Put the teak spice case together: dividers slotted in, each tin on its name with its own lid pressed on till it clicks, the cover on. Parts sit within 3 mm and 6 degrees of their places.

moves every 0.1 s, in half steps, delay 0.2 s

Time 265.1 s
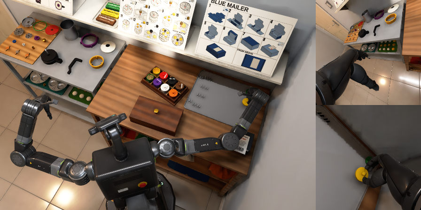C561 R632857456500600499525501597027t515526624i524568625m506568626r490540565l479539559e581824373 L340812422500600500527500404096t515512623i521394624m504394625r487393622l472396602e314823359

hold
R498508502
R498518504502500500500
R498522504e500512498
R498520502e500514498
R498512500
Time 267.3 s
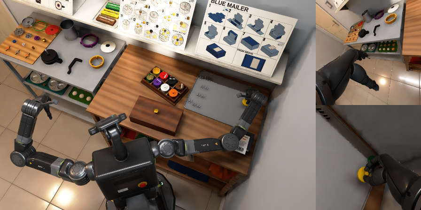C561 R631862457500600500525500597010t515534625i524559625m506558625r490540565l479539559e581826373 L340812422500600500527500404096t515512623i521394624m504394625r487393622l472396602e314823359

Ri500495500
Rt500505499i500499500m500497499
Rt501512497i499498499m500495498r500501499l500500499
Rt501515496i499497498m500494497r500500497l500500497
Rt501512496i499496498l501500497
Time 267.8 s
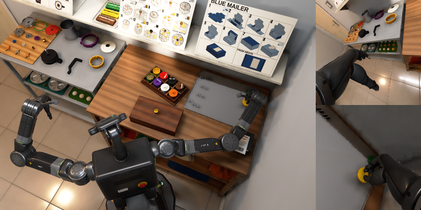C561 R631862457500600500525500597006t515534625i524555626m506557626r490540565l479539559e581826373 L340812422500600500527500404096t515512623i521394624m504394625r487393622l472396602e314823359

R496494498t501512496i499494498m499493497r500500497
R488482500r500500497l501501498
R474468499l500500498e502512492
R450460499r500500497l500500498e502522486
R428460498r500501497l500500498e499534480 Le500502502
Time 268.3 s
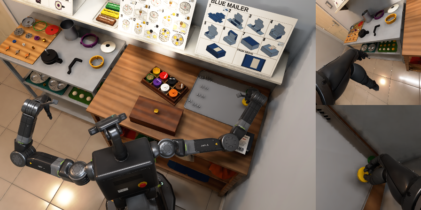C561 R630860457500600500525500597004t516537624i524555626m506557626r490540561l479540556e581827372 L340812422500600500527500404096t515512623i521394624m504394625r487393622l472396602e314823359

R406460501t500512496m500492497l500501498e497534476
R394458501t501514495i498494497m500491496r500501498l500501498
R388460499t501515495i498493497r500501498l500501498
R386462501
R384462503r499501499l500501499
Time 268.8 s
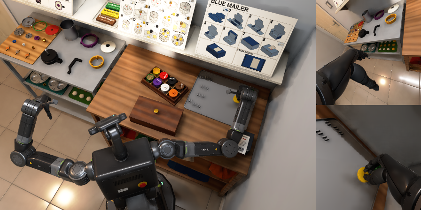C561 R610850457500600500525499597003t516537624i524554625m506556626r490541558l478540553e581833366 L340812422500600500527500404096t515512623i521394624m504394625r487393622l472396602e314823359

R386464507r499502499
R386466515500496502500
R387472523e501478532
R387480535498494500500e501468542
R389486543498492500500
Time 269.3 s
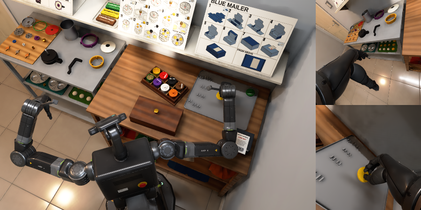C561 R582842460500600501524499597003t516537624i524554625m506556626r490543556l478542551e581832369 L340812422500600500527500404096t515512623i521394624m504394625r487393622l472396602e314823359

R391488549500490500500
R395490549500490502500t500510497i499495499m500493497
R395492551500490502500
R394492553500490500500
R392492553502492498500
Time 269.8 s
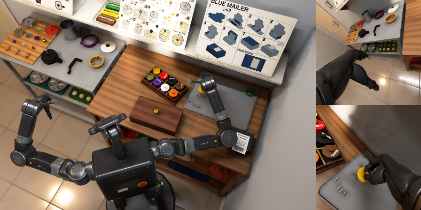C561 R555840472500600500517500598004t516537625i524554626m506556626r490543556l478542551e579824384 L340812422500600500527500404096t515512623i521394624m504394625r487393622l472396602e314823359

R396494553502492498500
R396496555502492496500
R398496559502492494500
R398496561502492494500
R398498561502492492500
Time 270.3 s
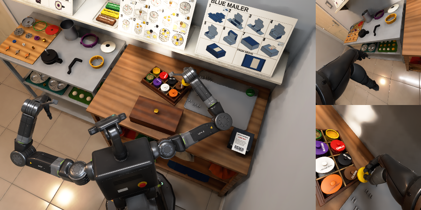C561 R529839486503600500510500599004t516536625i524554626m506556626r490543556l478542551e571813404 L340812422500600500527500404096t515512623i521394624m504394625r487393622l472396602e314823359

R396500561502492492500t500513496i498495498m500492496e428448576
R400500561504494492500t500512496
R400496561504494492500t500513496
R402500559504492492500t500514495i498494497m499491495
R404502557504492492500t500515495i498493497
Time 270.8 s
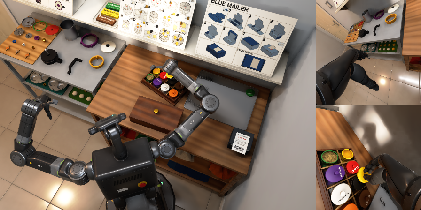C561 R504839503509600502504498600004t516536625i524554626m507556626r490543556l478542551e553801423 L340812422500600500527500404096t515512623i521394624m504394625r487393622l472396602e314823359

R417508552504494494500
R445518534502496496500m500491496
R478528513e477518517
R498522502e498516506
Rt499510497i499496499m500493497e502512502
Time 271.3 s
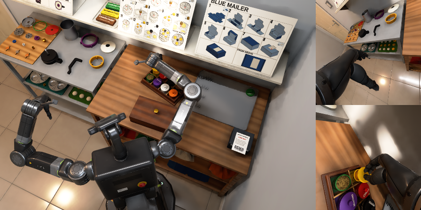C561 R485842515515599503499497600003t516537625i524554625m506556626r490543556l478542551e536799434 L339812422500600500527500404096t515512623i521394624m504394625r487393622l472396602e314823359

R502498498
Ri499495498
hold
hold
R502498498
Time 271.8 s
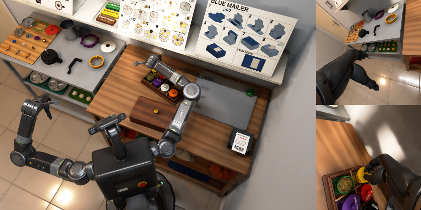C561 R485844515515599504499496600004t515536625i524554626m507557626r490543556l478542551e536800434 L340812422500600500527500404096t515512623i521394624m504394625r487393622l472396602e314823359

R504498498
hold
hold
hold
R500508496504500498500
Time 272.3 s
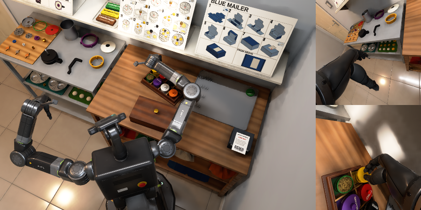C561 R485844515515599504499496600004t515536625i524554625m507557626r490543556l478542551e537801434 L340812422500600500527500404096t515512623i521394624m504394625r487393622l472396602e314823359

R500516494506498498500e506498496
R502520494e502494498
R502512496502500500500e500494498
R504506498e500494498
R508502498
R510500498t501511496i499496498m499492496
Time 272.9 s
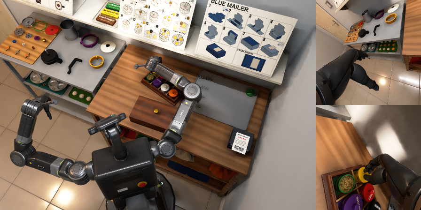C561 R485848515515599507498493600004t515536625i524554625m507557626r490543556l478542551e538800433 L340812422500600500527500404096t515512623i521394624m504394625r487393622l472396602e314823359

R510500498500500502500
R508500498500500508500
R508502498500500514500
R508504498500500516500
R506504498500500516500
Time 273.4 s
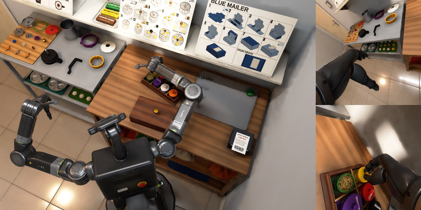C561 R487849515514599507498493600004t516537624i524554625m506556626r490543556l478542551e539800432 L340812422500600500527500404096t515512623i521394624m504394625r487393622l472396602e314823359

R502504498500500514500e510498494
R498502498
R498502498
R500504498
R500506498
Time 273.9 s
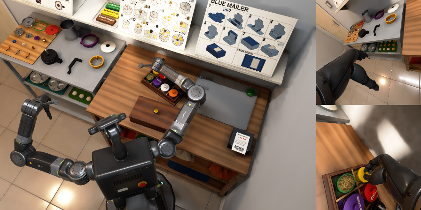C561 R487850515502600507499494600003t516537624i524554625m506556626r490543556l478542551e543801430 L340812422500600500527500404096t515512623i521394624m504394625r487393622l472396602e314823359

Rt499512496m500492496
R500498498t499513496i498494498m500491496
R498490498t500514496
R498488498
Rt500512496i498495498
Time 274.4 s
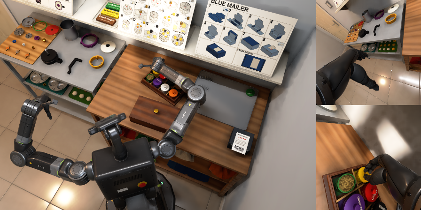C561 R487850515502600506499494600003t516537624i524554625m506556626r490543556l478542551e543801431 L340812422500600500527500404096t515512623i521394624m504394625r487393622l472396602e314823359

R500496498t499510497m500492496
R502500498
R502502500i499495499
R500502498i499496499m499492496
R500500498
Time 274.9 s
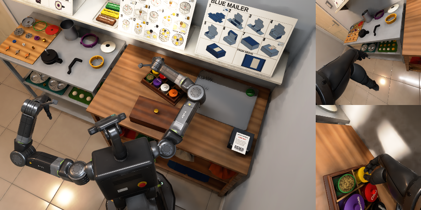C561 R487850515502600506499494600004t515536625i523554625m507557626r490543556l478542551e543800431 L340812422500600500527500404096t515512623i521394624m504394625r487393622l472396602e314823359

hold
hold
R502500498500504502500t500505498i500498499m500496498
R500500498500506502500t501500500i501500500m501500500
R500498498t500499500i500501500m500501500
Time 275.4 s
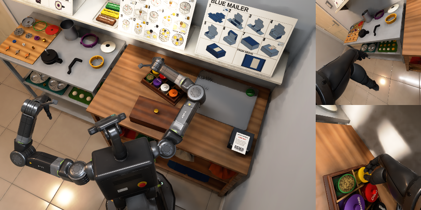C561 R487850515502600507499493600004t515536625i524554625m506557626r490543556l478542551e543800431 L340812422500600500527500404096t515512623i521394624m504394625r487393622l472396602e314823359

R500494498500504500500t500498500i499502500m500502500
R506478496t499498500i499502500m500502500
R516464492t500497500i499503500m500503500
R545464481500506500500t500493500i500509500m500507500r500499504l501498502
R577476470500512500500t500492500i500511500m500508500l501498503
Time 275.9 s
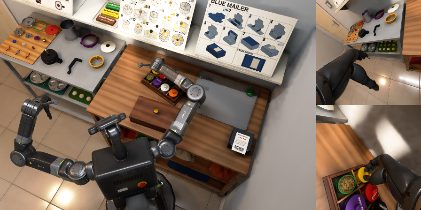C561 R487848515501600506503494600009t515534625i524557626m506559626r490543556l478542551e543799430 L340812422500600500527500404096t515512623i521394624m504394625r487393622l472396602e314823359

R603488463500518500500i500508500m500506500r500498507l501498505
R613492461498520500500m500503499l500499504
R615496459498522500500r500501503
R615498459498522500500r500500502l500500502
R615500459498522500500r500500502
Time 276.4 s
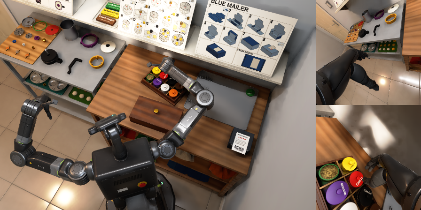C561 R508844507502600506515494599027t515526625i523568626m506568626r490541563l478539556e558801418 L340812422500600500527500404096t515512623i521394624m504394625r487393622l472396602e314823359

R615502459498522500500l501500502
R613502461498522500500
R613502461498524500500r500499501
R615502461498524500500l500500501
R613504461498522500500
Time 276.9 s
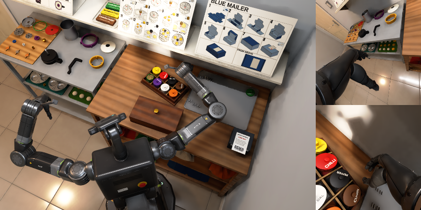C561 R537844497502600504534495594027t515525625i523568626m506568625r490541565l479539559e570809403 L340812422500600500527500404096t515512623i521394624m504394625r487393622l472396602e314823359

R613504463498522500500
R615504463498522500500
R615504463498522500500
R615506463500522500500
R613506465500522500500
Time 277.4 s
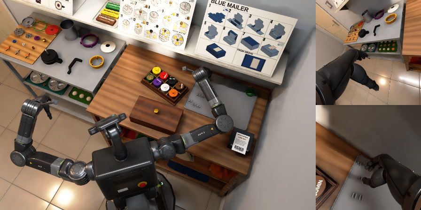C561 R562846488502600503550497587027t515525625i523568626m506568625r490540566l478539560e576818394 L340812422500600500527500404096t515512623i521394624m504394625r487393622l472396602e314823359

R615506467500524500500e511524472
R615508467498524500500e507514478
R615508469498522500500e505510482
R617510469500522500500e504508488
R615510473500522500500
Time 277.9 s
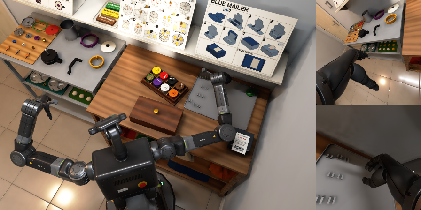C561 R594849479501600501567498574027t515525625i523568626m506568625r490540566l478539560e579826385 L340812422500600500527500404096t515512623i521394624m504394625r487393622l472396602e314823359

R615512475500522500500
R615510479500522500500
R614514485500522500500
R610516495500522500500
R590518507500518500500
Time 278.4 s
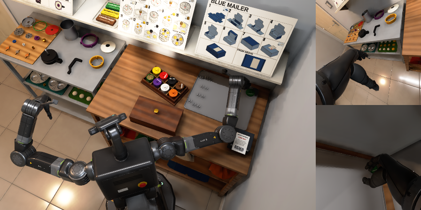C561 R623852473500600500580500560027t515525625i523568626m506568625r490540566l478539560e578824387 L340812422500600500527500404096t515512623i521394624m504394625r487393622l472396602e314823359

R562514518500512498500
R532506515
hold
hold
hold
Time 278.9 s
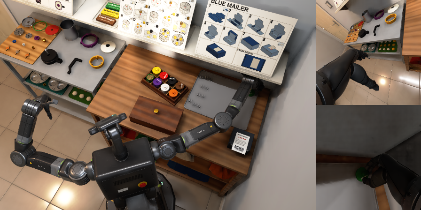C561 R640857475499600499586501551027t515525625i523568626m506568625r490540566l478539560e574816398 L340812422500600500527500404096t515512623i521394624m504394625r487393622l472396602e314823359

hold
R498496500
R496494500
R494494500
hold
hold
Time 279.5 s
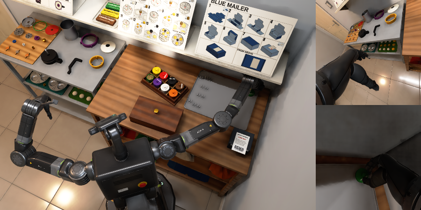C561 R640856475500600500586500551027t515525625i523568626m506568625r490540566l478539560e574816398 L340812422500600500527500404096t515512623i521394624m504394625r487393622l472396602e314823359

hold
R498508498500502500500
R498518496
R498524496
R500522498
R500512498
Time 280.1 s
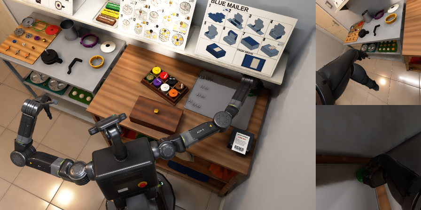C561 R640859475500600500586500551027t515525625i523568626m506568625r490540566l478539560e574817397 L340812422500600500527500404096t515512623i521394624m504394625r487393622l472396602e314823359

hold
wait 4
R500496496
hold
hold
hold
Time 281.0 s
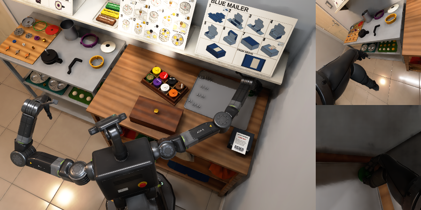C561 R640862475500600500586500551027t515525625i523568626m506568625r490540566l478539560e574817397 L340812422500600500527500404096t515512623i521394624m504394625r487393622l472396602e314823359

Rt500504500i500497500m500498500
Rt500507500i500494500m500495500
hold
Rt500506500i500494500m500495500
Rt500506500i500494500m500495500
Rt500506500i500494500m500495500
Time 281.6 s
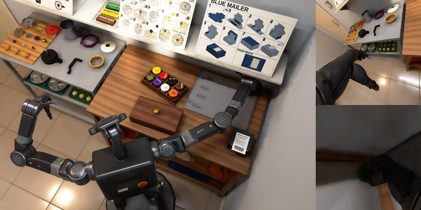C561 R640862475500600500586500551016t515532625i523562626m506563625r490540566l478539560e574817397 L340812422500600500527500404096t515512623i521394624m504394625r487393622l472396602e314823359

Rt500506500i500494500m500495500
Rt500501499i500493499m500499500
Rt500506498i500497499m500498499
Rt501512495i499496497m500495497r500500498l501500498
Rt502515495i499497498m499494497r500500497
